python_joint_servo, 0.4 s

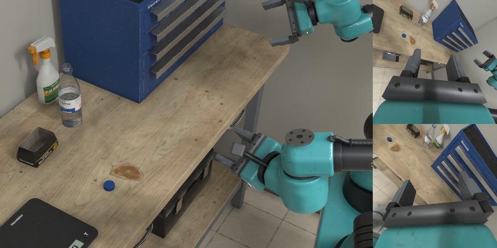R joints -18 -20 143 -112 14 -126, 413 -195 387, 89 21 -41, 44 -65 62, 94. L joints 11 -22 123 65 38 119, 385 298 370, 81 -53 -25, -33 -77 55, 56. Camera 249 1160 1172, 20 -73 -65, -95 -32 6
right.servo_j([-0.307, -0.355, 2.498, -1.954, 0.236, -2.195])
right.gripper.move(0.094)
left.servo_j([0.185, -0.384, 2.154, 1.128, 0.658, 2.084])
left.gripper.move(0.056)

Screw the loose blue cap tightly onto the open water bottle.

right.servo_j([-0.327, -0.104, 2.451, -2.205, 0.477, -1.755])
left.servo_j([0.027, -0.160, 2.057, 0.767, 0.621, 2.257])
